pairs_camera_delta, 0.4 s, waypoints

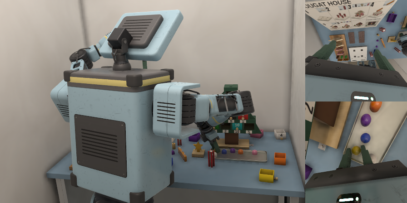R 327 245 1698, 43 83 36, 30 25 -92, 28. L -91 -164 1812, 8 96 28, 83 9 -55, 110. Base. Camera 765, -8 -96 -28

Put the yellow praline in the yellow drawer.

R: position x=+0 y=+0 z=+0 grip=-5 | L: position x=+0 y=+0 z=+0 | base forward=+0 left=+0 turn_left=+0.0
